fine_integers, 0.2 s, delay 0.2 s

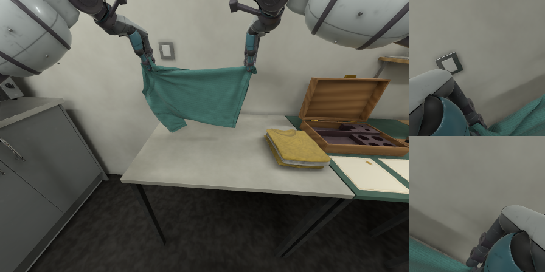R 877 -141 363, 22 -4 -98, 97 -12 22, 0, tips 21 46 154, 31 65 156, 6 63 154. L 875 257 365, 20 -23 -95, -97 6 -22, 0, tips 19 -46 154, 30 -62 155, 4 -61 155. Base. Head 3 35. Camera 267 5 443, 82 4 -58, 5 -100 0
87681,-14097,36335,22158,19609,2017,0,2148,4587,15395,3128,6498,15552,624,6269,15364,87491,25662,36451,20944,-22851,4805,0,1870,-4592,15389,3016,-6223,15480,360,-6094,15466,0,0,0,518,6125

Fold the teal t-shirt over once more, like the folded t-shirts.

90588,-14562,40157,22003,19165,2468,0,2547,8017,13917,2847,4232,14436,671,5485,14919,90295,25389,40199,22347,-21733,5772,0,2575,-8178,13942,2822,-3906,14438,636,-5072,14942,0,1,0,520,6127
